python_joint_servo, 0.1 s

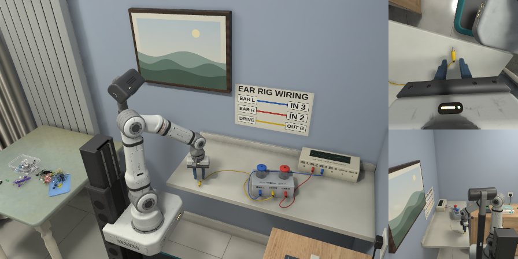R joints -56 -4 135 0 49 128, 235 261 53, 0 0 -100, -95 -31 0, 30. Torso joints 367. Base. Camera 794 -901 1144, -37 76 -53, 91 40 -6
arm.servo_j([-0.982, -0.071, 2.354, -0.003, 0.855, 2.234])
arm.gripper.move(0.030)
torso.move(0.367)
base.move(0.000, 0.000, 0.000)

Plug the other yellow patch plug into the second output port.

arm.servo_j([-0.981, -0.064, 2.359, -0.003, 0.843, 2.233])
